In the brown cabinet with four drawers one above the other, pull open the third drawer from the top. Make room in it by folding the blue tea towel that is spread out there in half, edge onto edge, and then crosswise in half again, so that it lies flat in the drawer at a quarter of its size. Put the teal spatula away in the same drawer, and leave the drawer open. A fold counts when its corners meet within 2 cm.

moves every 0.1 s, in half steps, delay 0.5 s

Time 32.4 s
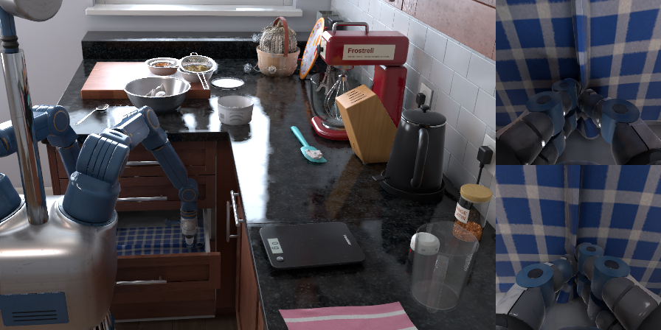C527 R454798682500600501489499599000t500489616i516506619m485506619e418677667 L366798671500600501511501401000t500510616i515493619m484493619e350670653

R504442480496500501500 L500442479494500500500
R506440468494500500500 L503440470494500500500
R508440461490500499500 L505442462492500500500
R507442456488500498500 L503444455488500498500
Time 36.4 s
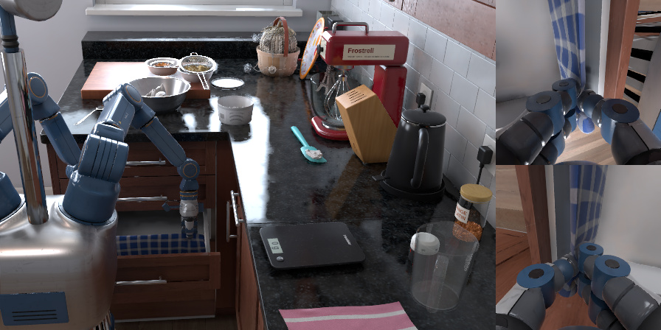C527 R457771654503595469489531594000t500490616i517505618m484506619e406659667 L369770644504595469510468406000t500510616i515493619m484493619e336647654

R496550547510500501500 L490552547512500502500
R497540545512500502500 L492542546512500502500
R496532541514500502500 L493534544512500502500
R496526541515500500500 L491528541514500502500
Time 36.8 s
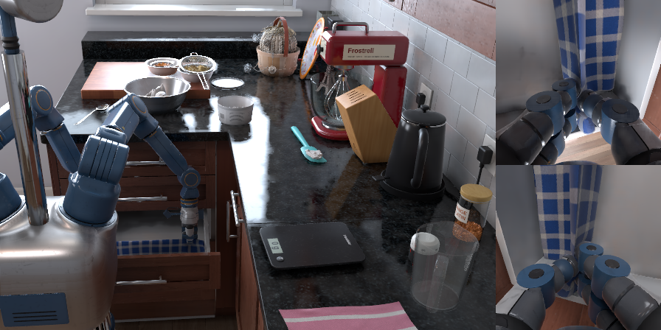C527 R456783664502597476489524596000t500490616i517506618m484506619e409667668 L368782654503597475511475404000t500510616i515493619m484493619e338657656

R497522537513500500500 L491524535512500502500
R500512521 L495514524508500500500
R502504507
R501500503
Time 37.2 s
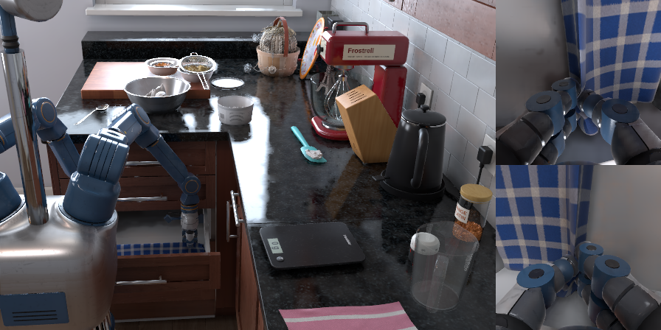C527 R455793674501599483489517598000t500490616i517506618m484506619e411676668 L367792664502599483511483402000t500510616i515493619m484493619e339667656

R502500501502500501500
hold
hold
R503500505504500499500t500509495 L498502506504500501500m501505498
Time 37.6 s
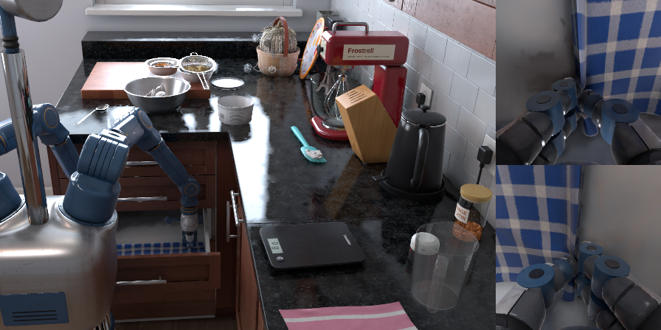C527 R454796680501599490489510599000t500490616i517506618m484506619e413679667 L366796670501599490511490401000t500510616i515493619m484493619e341671656

R501500511506500500500t500504497i498500500m501499499 L496502511508500502500t500497496i500501499m501501499
R500498513508500500500t500494499i498505499m501504498 L496502513510500501500t500507499i500492500m501492500
R500498513510500501500t500487500i498516499m501515499 L496502513510500501500t500512500i499486499m501487499
R500500513510500501500t500485500i498517499m501517499 L498500514510500501500t500514501i499485499m500485499
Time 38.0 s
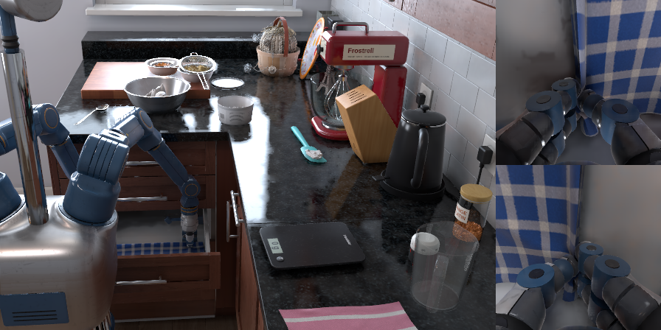C527 R454796680501600491489510599000t500490616i517506618m484506619e413679667 L366796670501599490511490401000t500510616i515493619m484493619e341671656

R499500510508498500500t500487500i499517500 L498498512510500501500t500512500i499485499
R498490506506500502500t500494500i500510500m501510500 L500490506t500506500i500491499m500491499
R499478502504500501500t500498500 L502478501504500501500i500496499
R500464494m500502500 L504462493502502501500m500498499
